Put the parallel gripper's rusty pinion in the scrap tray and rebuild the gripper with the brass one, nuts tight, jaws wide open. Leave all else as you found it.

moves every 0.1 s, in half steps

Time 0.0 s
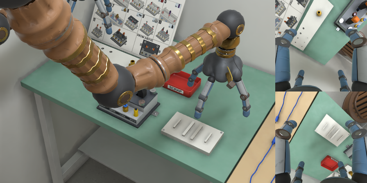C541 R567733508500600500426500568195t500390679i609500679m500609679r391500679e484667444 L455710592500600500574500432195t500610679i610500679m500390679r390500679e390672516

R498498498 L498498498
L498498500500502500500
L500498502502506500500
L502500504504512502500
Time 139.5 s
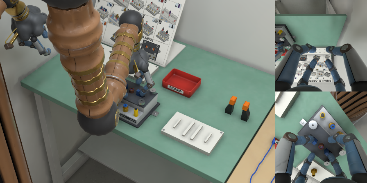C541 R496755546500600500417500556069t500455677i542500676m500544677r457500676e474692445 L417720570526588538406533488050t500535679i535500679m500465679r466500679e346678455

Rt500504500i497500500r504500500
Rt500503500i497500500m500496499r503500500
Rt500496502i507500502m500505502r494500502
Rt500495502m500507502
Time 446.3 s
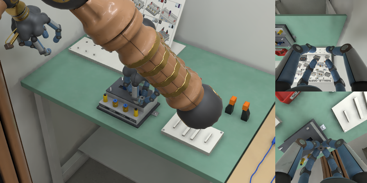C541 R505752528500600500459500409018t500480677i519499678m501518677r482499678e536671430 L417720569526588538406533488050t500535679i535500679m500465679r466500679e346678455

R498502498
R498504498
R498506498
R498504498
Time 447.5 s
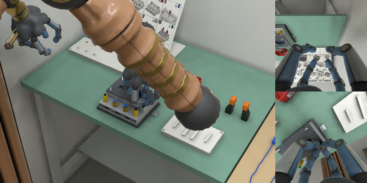C541 R505756528500600500459500409018t500480677i519499677m500518677r482499677e535672430 L417720569526588538406533488050t500535679i535500679m500465679r466500679e346679455

R498498498
hold
R500500498
hold
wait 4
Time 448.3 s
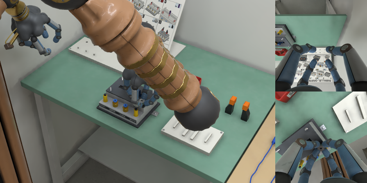C541 R505756528500600500459500409018t500480677i519499677m500518677r482499677e535672430 L417720569526588538406533488050t500535679i535500679m500465679r466500679e346679455

R500500498500504498500
R500500498500520498500
R500500498500542500500
R500500500500570500500
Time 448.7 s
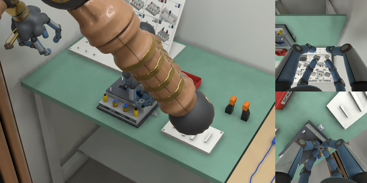C541 R505756528500600500445500416018t500480677i519499677m500518677r482500677e531674428 L417720570526588538406533488050t500535679i535500679m500465679r466500679e346679455

R500498498500590500500
R500498498500598500500e413550484
R500500498498600498500e405548489
R500500498498600498500e404542495
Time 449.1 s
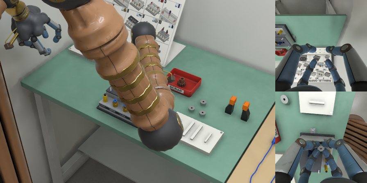C541 R505756528499600499401499483018t500480677i518499677m500518678r482500677e513685425 L417720570526588538406533488050t500535679i535500679m500465679r466500679e346679455

R500500498500598498500e404538499
R498500498500598498500e403532503
R498500498498598498500e403526511
R498500498498598498500e402522517
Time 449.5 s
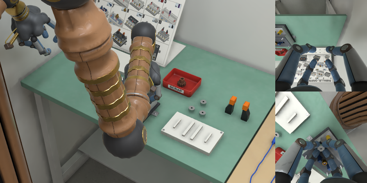C541 R505756528499600500417499556018t500481677i518499677m500519678r482500677e492692425 L417720570526588538406533488050t500535679i535500679m500465679r466500679e346679455

R498500496498598498500e410516518
R498500496498598498500e432508516
R498500496500596498500e459504510
R498500496500594498500e477502506
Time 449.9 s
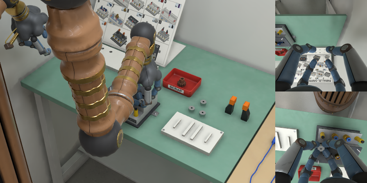C541 R505756528499600500477499597018t500481677i519499677m500519678r482501677e477694428 L417720570526588538406533488050t500535679i535500679m500465679r466500679e346679455

R500500496500594500500
R498500498500594500500
R498500498500594500500
R498500496500592500500t501509496i486500492m498486492r516499491
